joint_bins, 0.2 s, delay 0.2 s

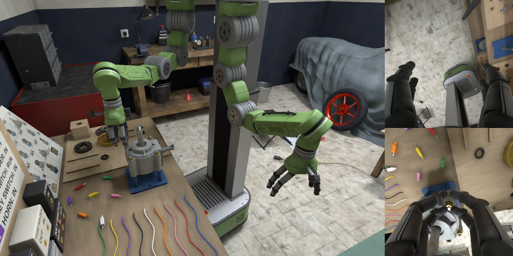R joints -33 26 47 33 130 135 -84, 542 103 165, 0 1 -100, -40 -91 0, 3, tips 19 -9 147, 18 9 146, -18 11 147, -18 -11 147. L joints 85 -8 33 90 65 -153 128, 114 573 70, 0 0 -100, 85 -53 0, 126, tips 18 74 147, 18 -74 147, -18 -74 147, -18 74 147. Torso joints 722. Base. Camera 693 832 645, -47 -71 -52, -83 55 -1

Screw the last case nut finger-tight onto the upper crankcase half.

128 124 123 144 117 142 197 6 128 128 128 128 128 128 128 127 128 128 128 128 128 128 128 128 128 128 128 255 128 128 128 128 128 128 128 128 128 128 128 128 128 128 128 128
